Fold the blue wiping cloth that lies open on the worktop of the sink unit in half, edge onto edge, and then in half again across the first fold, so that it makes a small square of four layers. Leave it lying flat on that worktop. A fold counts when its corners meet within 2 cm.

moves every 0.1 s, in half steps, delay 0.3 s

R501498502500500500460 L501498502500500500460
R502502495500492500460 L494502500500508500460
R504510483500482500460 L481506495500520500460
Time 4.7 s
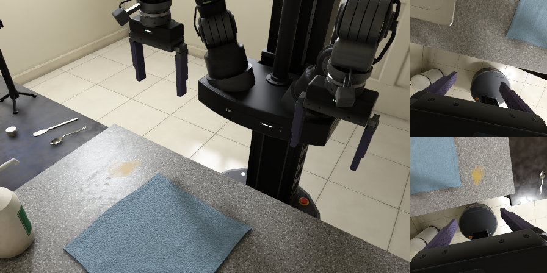C539 R473599421500600500417500555110e486526504 L559611375500600500417500555110e597523448

R505516473499472503500 L470508488498530501500e507506467
R505520464499466503460 L460510485496538501460e467500487
R505524462499460503460 L454512486496544500460e444500494
R505534457499452503460 L446518482497552499460e436504488
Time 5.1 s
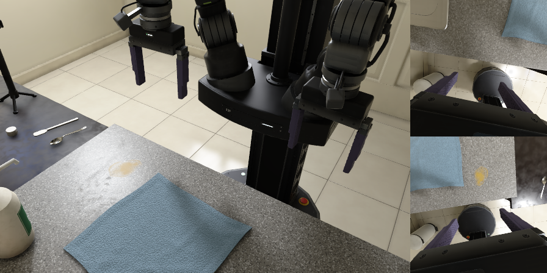C539 R474601418500600500412500547103e486526502 L556612374500600500423500564101e599524444

R507540450499444503460 L439524480498560501460e432508483
R508544448499442503465 L438528479496564501467e425510488
R507546450499442503500 L438528479496564501500e419516495
R506550453497440503500 L436530479496564501500e417522495
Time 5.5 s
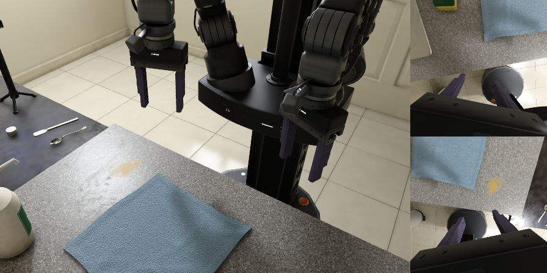C539 R475608408498600499401498514067e486528493 L545616370501600498451502587065e588524441

R506552455497440503500 L438534479496564500500e422526493
R507552457499442503500 L441536480494564500500e428528491
R506554459499442503500 L443538481496564501500e434532491
R504554466497446503500 L450538483496560501500e444532487
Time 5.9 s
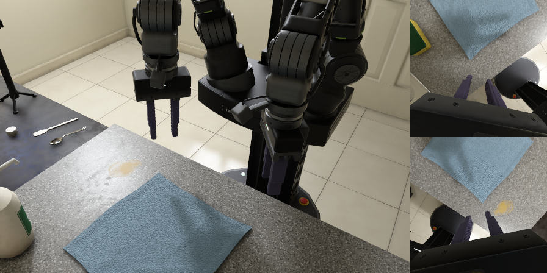C539 R476619397497600498405496469036e486533482 L530623364499600496499504600036e570528439

R505548474497452503500 L458536484496554501500e453530488
R504538483499462503500 L470530490496542501500e463526493
R502528489499472503500 L481524495498530501500e473520495
R500514496498486501500 L491510499498516501500e486510497
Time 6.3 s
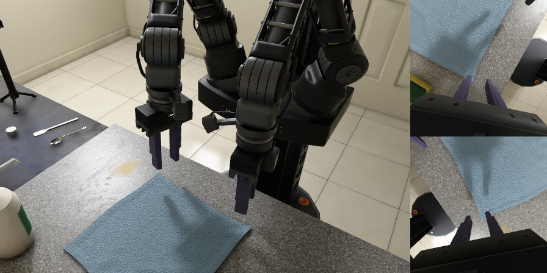C539 R477631388496600496427494432036e484539473 L518632360497600495544506589036e555535436

hold
L501498502
hold
hold
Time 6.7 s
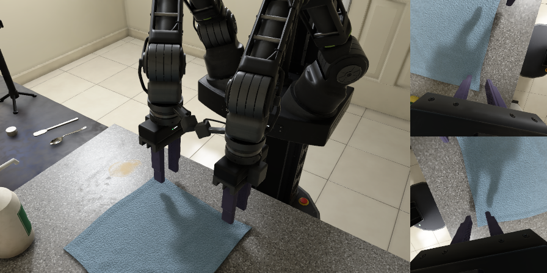C539 R478637386496600495440493420036e483541470 L515637358496600494561507579036e549539435

hold
L501496504
R501496504
hold
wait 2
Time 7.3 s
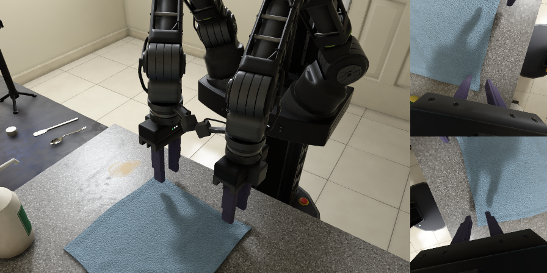C539 R478637386496600494440493421036e483541470 L514636358496600494561507579036e549539435

R500506500 L504504499
R500514500 L503512497e486512497
R500522500 L501522497e477518500
R500526500 L502526499e480516497
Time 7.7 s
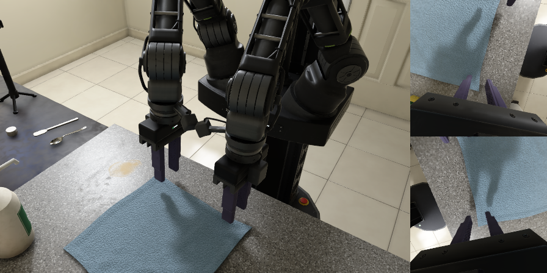C539 R478636386496600494440493421036e483541470 L515636358496600494560507579036e549539435

R501522502 L503522501e484514498
R501516502 L503516501e487512499
L501508502e491508499
hold
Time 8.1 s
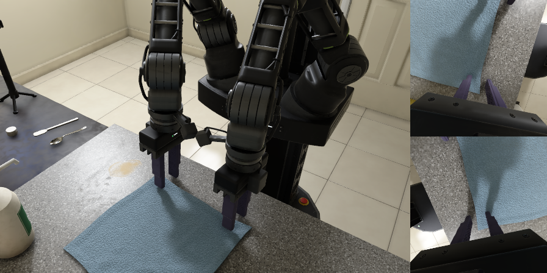C539 R477642385496600494439493421036e483542468 L515642357496600494560507579036e546542435

hold
R501504502500500500493 L501502502500500500493
R498504501 L500502500
R497504497500500500486 L499502496500500500485
R493502494 L495502493
R496502495502500499488 L496502495500498500485
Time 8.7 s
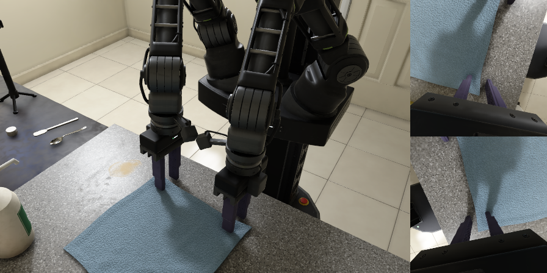C539 R478643385496600494439493421036e482543468 L515643357496600494561507579036e544543435

R497504497 L497502497
R497504497500500500493 L499504496502500499492
R494504496500500500493 L496504495502500499493
R497504497 L497504497
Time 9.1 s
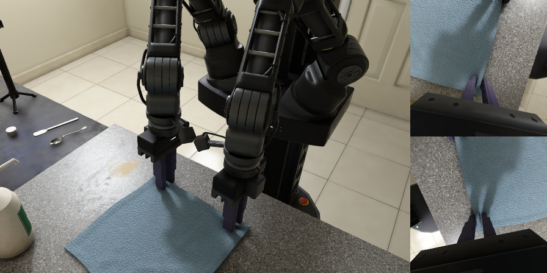C539 R476643384496600494439493421015e482544467 L514643356496600494560508579015e544544434

R497504497 L499504498500500500500
L499504498
hold
hold
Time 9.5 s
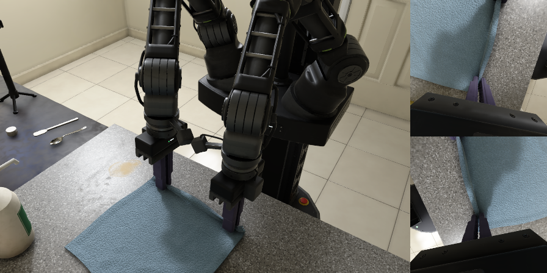C539 R476643383496600494440493421007e482545466 L513643355496600494560507580007e542546434

hold
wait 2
R504498511 L509498512e484506519
R514490525500498500500 L518492525
R528484545 L530484546500498500500
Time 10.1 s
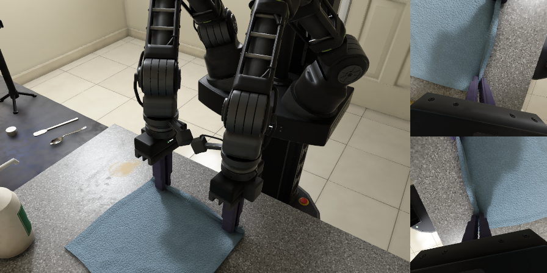C539 R475643382496600494440493421007e482545466 L513643354495600494560507580007e541546434

R543478561500498500500 L544478565500496500500
R549478571501496502500 L553478576
R548482576500496500500 L554482580499496498500
R549482578502496499500 L552484581
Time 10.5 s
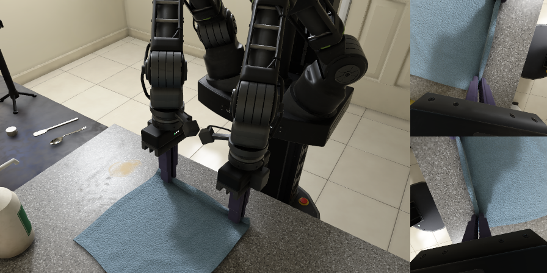C539 R479641389496600494440493420006e482541470 L517641361495600494559507580007e541544440

R546482576502496499500 L552482581501496497500e540472570
R544482569 L548482574502496499500e536482567
R535480559502498499500 L539480562
R528476545 L531476548501498497500
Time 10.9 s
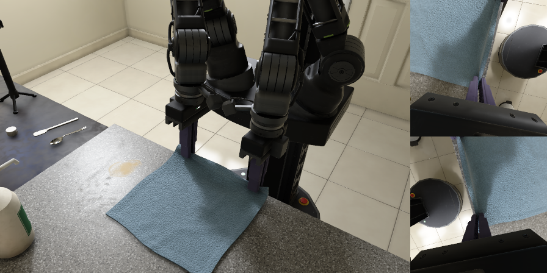C539 R490636406496600494443493418006e485532484 L529637379495600494557508582007e551534455

R518472530500498500500 L521472533
R504468511 L507466512
R494462490 L493462492
R478454465 L478454465e484504480
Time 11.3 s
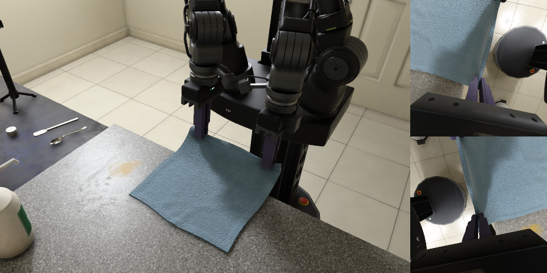C539 R497632417496600494444493417006e486528496 L536632392496600494556507583007e560530469

R465452447502500499500 L467450446e472506459
R455462434504500499500 L455460432502498499500e464510439
R450476425 L450476425502498499500e456518425
R449496423502500499500 L452496424502500499500e453526422
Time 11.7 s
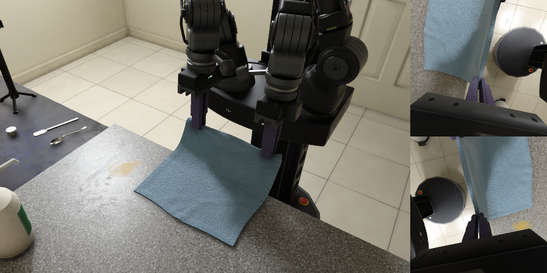C539 R494622413496600494445493417006e486527498 L533623387496600494556507583007e560530470

R453512428502500499500 L456512429502500499500e455534423
R461526438502500499500 L462526440502500499500e460538430
R467536448502500499500 L468538450502500499500
R473548457503500497500 L474550459502500499500
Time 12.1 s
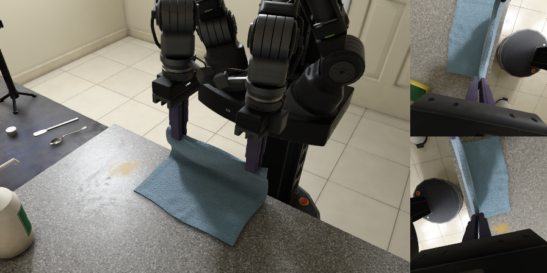C539 R483619396498600497445496417006e485532484 L523619371498600496555504583007e551534455

R477556462503500497500 L480558465504500499500
R483554472 L486556475
R489548483502500499500 L495548487502500499500e475532480
R497536493 L499534496e471532492
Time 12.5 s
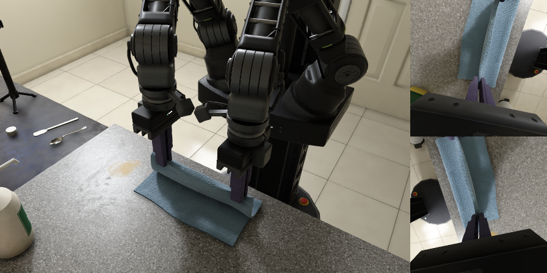C539 R476628385500600500445500417006e482542469 L516629360500600499555501583007e543542441

R499526496 L500524500e474528499
L503512501500500500500e485518499
R501502502500500500500
hold
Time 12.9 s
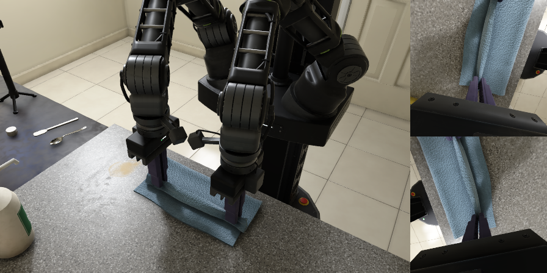C539 R474638381501600501445502417006e481549462 L514639357501600501555499583007e537550435

hold
R501498502500500500520 L501498502500500500519
hold
hold
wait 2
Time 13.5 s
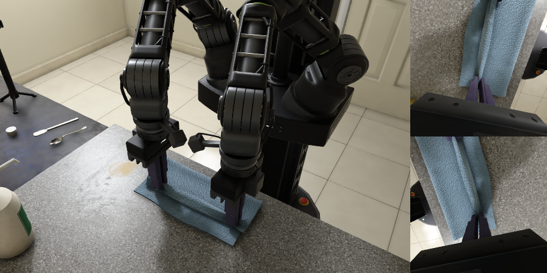C539 R474639380501600502445502417006e481550461 L514640357501600501555498583007e535552435

hold
R500498500498500501504 L500498500498500501504
R495496491493500505500 L495496493493500503500
R490492485486500509500 L490492485488500507500
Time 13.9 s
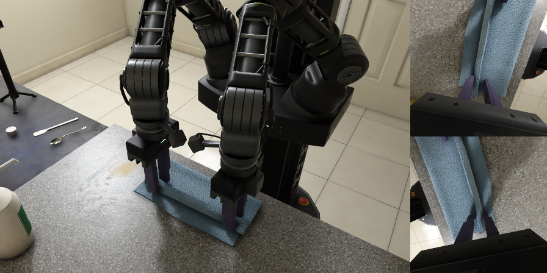C539 R474639380501600502445502417026e481550461 L514640356501600502555498583026e535552435

R489482483481500512500 L489482483483500513500
R488474485479500512500 L489474487480498514514
R489470498486500509500 L485470499485488510500
R483470513 L480472514494476507500
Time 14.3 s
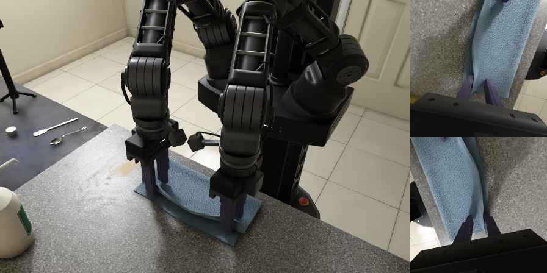C539 R473639378497600496445496417030e481548463 L513639354498600496555504583030e536551437

R475468529 L468472527498464505500
R467466543 L457472540500452504500
R461466554498500501500 L448476550500444506500
R458470559 L442484556498440507500
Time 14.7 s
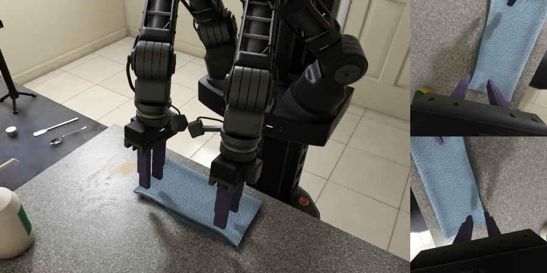C539 R469633377491599486446484418030e482543468 L509633354491599486546517587044e537547444

R458474563499500503500 L441490559498440507500e489510545
R458478563 L440492557498440507500e496502534
R458480563498500501500 L440496557499438509500e495506527
R456482564 L440504557499438509500e495508521
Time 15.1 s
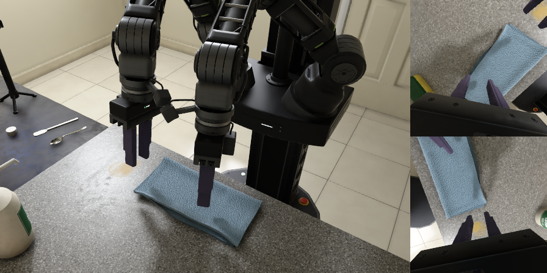C539 R461626388491598485446483418030e479537479 L498628364493598481506519598044e532551456

R457482566501500502500 L442510556499438509500e494508513
R460480563499500503500 L443516554499440509500e490512506
R464482557 L450524547498444507500e487516501
R466482551 L457528540498450507500e488516496
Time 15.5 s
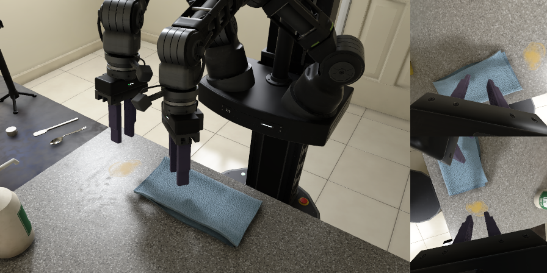C539 R450622402490598484446481418030e477532493 L484628377498598478460519590044e531552463

R475484540 L471530526500460506500e490514491
R483488528 L486528514500472504500e492510490
R492492514 L496524506500484504500e497504493
L501522502e499500492
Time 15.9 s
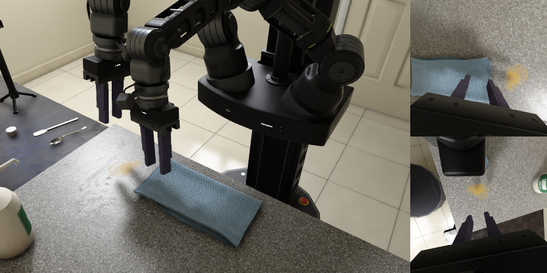C539 R441618415489598483446479418030e477530504 L472633387502597476426518565044e528555464

L503518501
L503514501
L503510501
R503498501498500501500 L503508501
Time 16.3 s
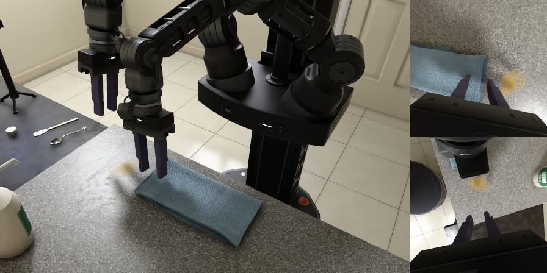C539 R438616419489598483446480418030e478529506 L470639389503597477417516553044e528556462

hold
hold
hold
hold
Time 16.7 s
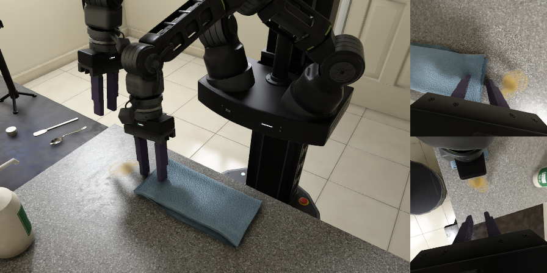C539 R439616419489598483446479418030e478529507 L469642389503597477417515554044e527557462

hold
R504498499
hold
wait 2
L504506500499500498494
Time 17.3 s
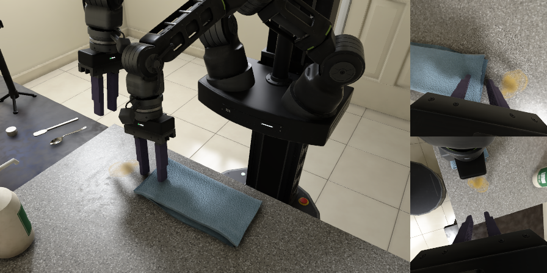C539 R439616419489598482446479418030e478529507 L469642389503597477417515554043e527557462

L506504498
L509504496499500498486
L511504496
L513504495499500498478
L514504492
L514502492500500500490
L512502493
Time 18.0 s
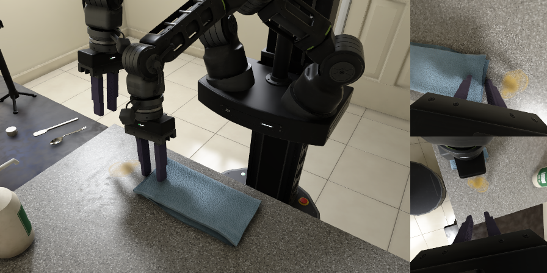C539 R438616419489598482446479419030e478529507 L470642389503597477417515554032e527556462

L509502496499500498491
R503498501 L509504496499500498491
L507504497500500500495
L507504497500500500495
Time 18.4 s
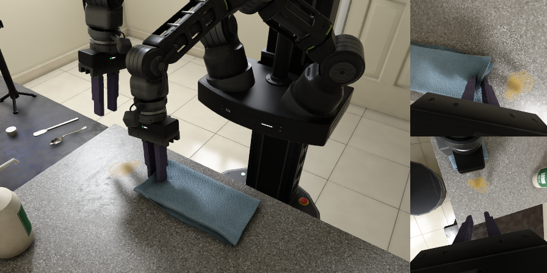C539 R439616419489598482446479418030e478529507 L472642387503597477417515554014e528556462

L507506497500500500495
hold
L504506500
hold
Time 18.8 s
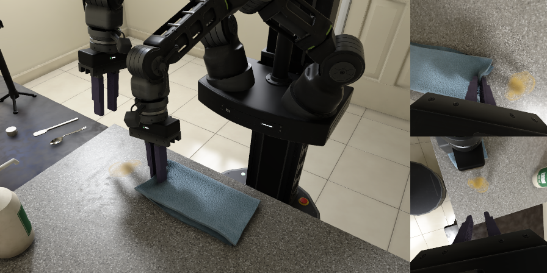C539 R439616419489598482446479419030e478529507 L473642387504597477417516554008e528556461

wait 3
L508488499504500505500
L511470496508500510500
L523448487510500515500
L539436479512500519500
L558442467515500522500
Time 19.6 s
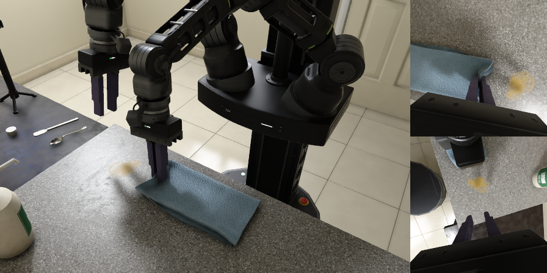C539 R439617419489598482446479418030e478529507 L474640386501598479417513554007e529554461

L575456454515500522500
L583476447515500522500
L584492446515500522500
L580504450515500522500
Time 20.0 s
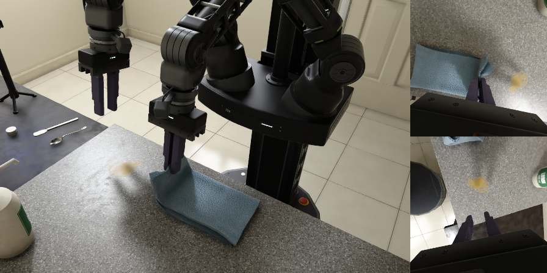C539 R439616419489598482446479418030e478529507 L484628380486598488416495554007e540542456

L571512456515500522500
L559516465514500520500e534498444
L547516471514500520500e510508458
L533514481513498517500e481518473
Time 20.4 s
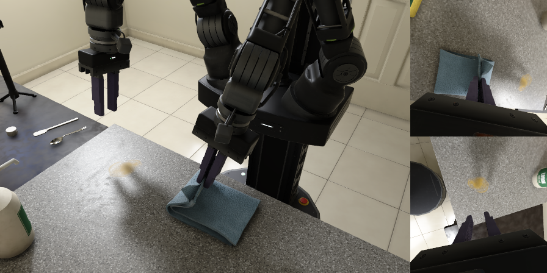C539 R439616419489598482446479418030e478529507 L501627369469595499419474553007e555533443

L521508488509500514500e463524488
L509502495503500507500e473518497
Le489506500
hold
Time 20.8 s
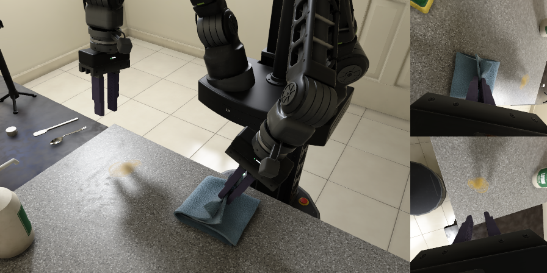C539 R439616418489598482446479418030e478529507 L510631363456590508423458549007e558535434

L503498501
hold
L503498501501500502500
hold
hold
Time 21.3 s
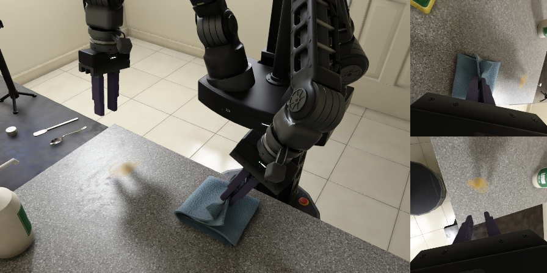C539 R439616419489598482446479418030e478529507 L511631362455589508424457549007e554537433

hold
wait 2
L507500497e487508501
L514500492e477514500
L516500492e474518499
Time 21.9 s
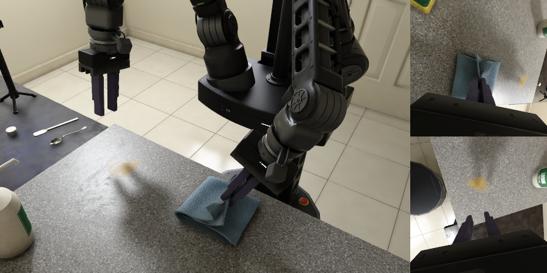C539 R439616419489598482446479418030e478529507 L511631362454588509424456549007e555536433

L514498492e474518499
L509502496e475518501
L506510500e473520502
L503520501e460532502
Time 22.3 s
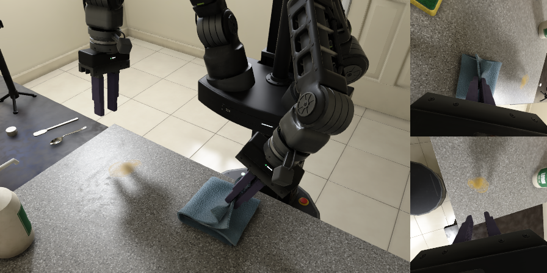C539 R439616419489598482446479418030e478529507 L514631361454588509424456549007e551539433

L501522502e448544505
L501520502e453544505
L501516502500500500512e467534504
Le483518500
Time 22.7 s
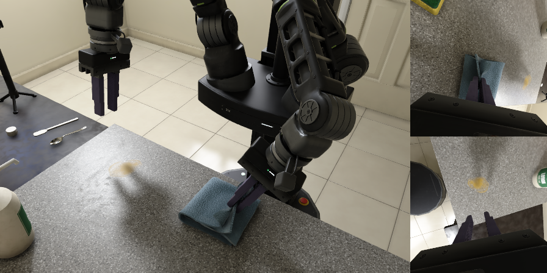C539 R439616419489598482446479418030e478529507 L514634360454588509424456548007e544544434

L503502501
hold
hold
hold
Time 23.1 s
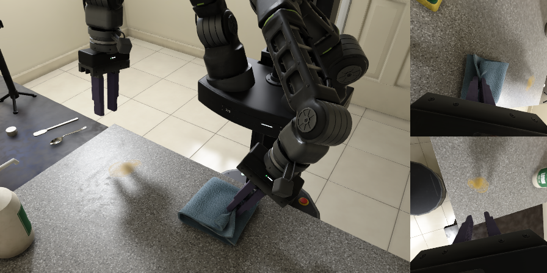C539 R439616419489598482446479418030e478529507 L514637360455589508424457549007e536551435

hold
hold
L503496501500500500515
L506490500
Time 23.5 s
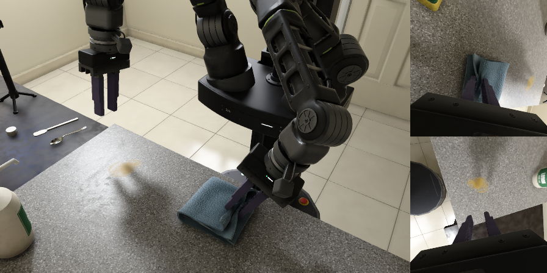C539 R439616419489598482446479418030e478529507 L514637360454589509424456549019e536551435

L513480495497500499523e515486499
L524468484495500491500e525474499
L532460483492500484526e529466508
L527462498488500479500e521468526
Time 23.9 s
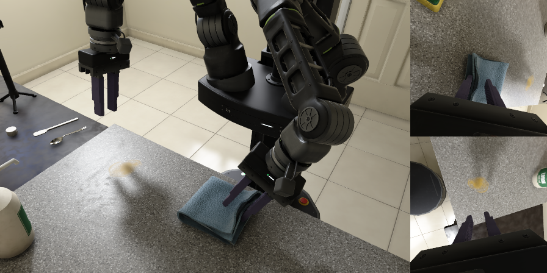C539 R439616419489598482446479418030e478529507 L515636360455589508424457549038e536551435

L518470519489502476525e509474546
L506482538490502474500e504480561
L497492553489500472500e503482574
L487504561487500473500e495492577
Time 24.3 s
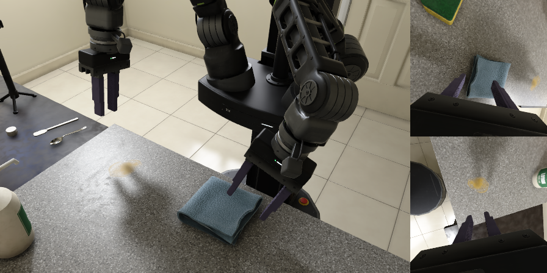C539 R439616418489598482446479418030e478529507 L521628358466594502420470551072e542544438

L482516560488502475500
L483530550492502479500
L486540535495500487500
L493540520
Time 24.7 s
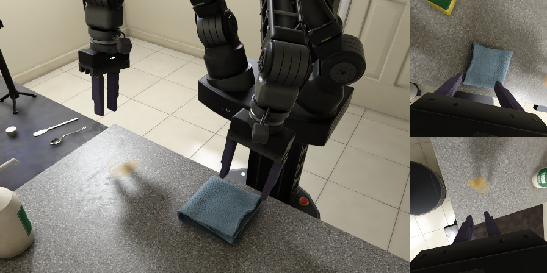C539 R439616419489598482446479418030e478529507 L519628370486599494416491554084e542540453

L498534507
L503526501
L503520501
L503512501
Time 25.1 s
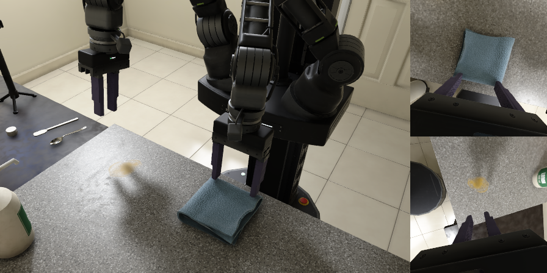C539 R439616419489598482446479418030e478529507 L516636376494599490416500554084e537545463

L503508501
hold
hold
hold
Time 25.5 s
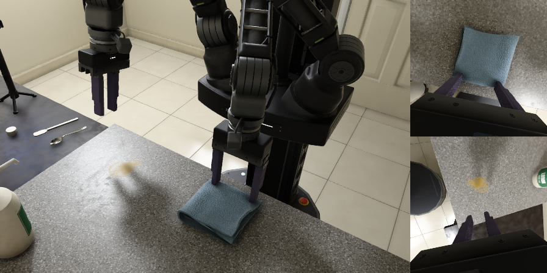C539 R439616419489598482446479418030e478529507 L516640376494599491416500554084e536545461

L504482499502500506500
L505462496502500512500
L510442486503498518500
L517430472505498524500e543464473
L530430456504498528500
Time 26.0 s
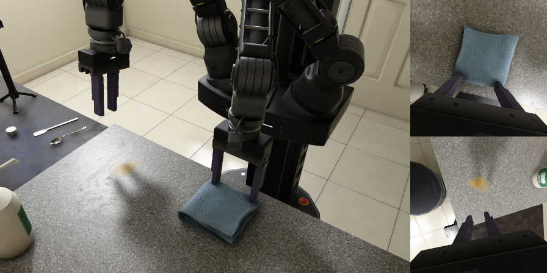C539 R439616419489598482446479418030e478529507 L516638376492599491416498554084e537544461

L539436445505498530500
L546450442504498528500
L548464447503498525500
L543476460503498518500e554482450
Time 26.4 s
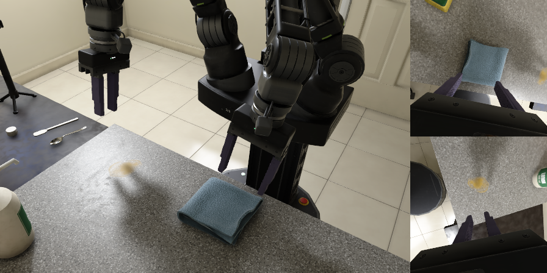C539 R439616419489598482446479418030e478529507 L519625370475597493417482553084e547536455

L532484473503498514500e552484463
L518492487e533492481
L507498497499500503500e511498496
hold
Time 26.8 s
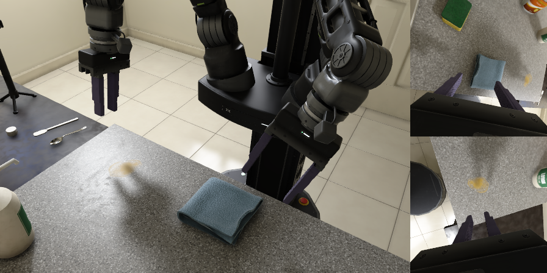C539 R439616418489598482446479418030e478529507 L529616359458591496421466551084e561530443

hold
L501498502
hold
hold
